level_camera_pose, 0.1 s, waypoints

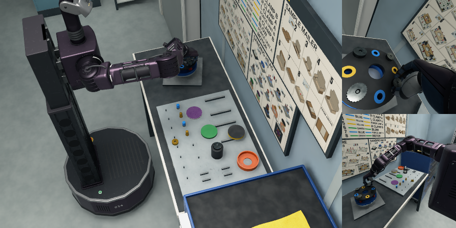R -4 1461 1486, -1 100 0, 75 1 66, 18, tips 13 24 104, 21 55 105, 5 54 105, -8 33 50, -18 33 45. Base. Camera 1577, -5 78 62, 100 7 0
R499865622499600500575501566018t500500500i500500500m500500500r500500500l500500500 B500500500

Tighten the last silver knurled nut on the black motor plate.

R499865622500600501600500495004t502516495i498491497m500492497r500501499l500501499
